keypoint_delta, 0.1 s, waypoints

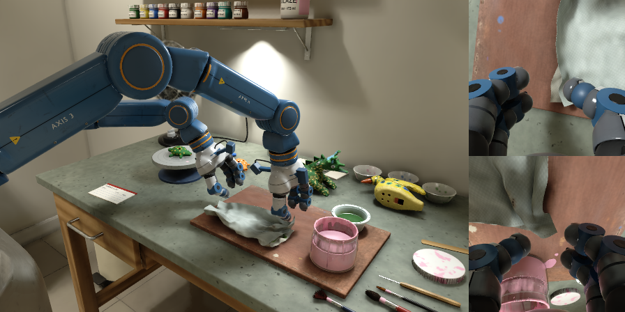R 126 411 715, 19 98 2, 61 -13 78, 30, tips 0 -27 116, 15 26 117, -15 25 117. L -19 412 831, 51 85 -11, -48 17 -86, 30, tips 0 27 115, 15 -25 117, -15 -26 118. Camera 491, 0 37 93, 100 1 0

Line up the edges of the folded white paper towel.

R462476450508502516512492521t500500500i500501500m500502501 L474476454506502516506495504t500500500i500500500m500501501
